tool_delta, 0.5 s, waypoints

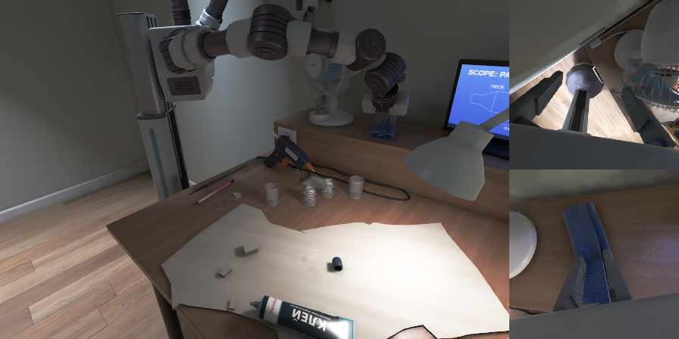R 384 282 835, 34 77 55, 85 0 -53, 30. L 198 31 1157, 0 100 0, -1 0 -100, 104. Camera 428, -3 44 90, 100 7 0

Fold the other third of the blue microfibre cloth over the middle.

R501501503500500500470 L500500500
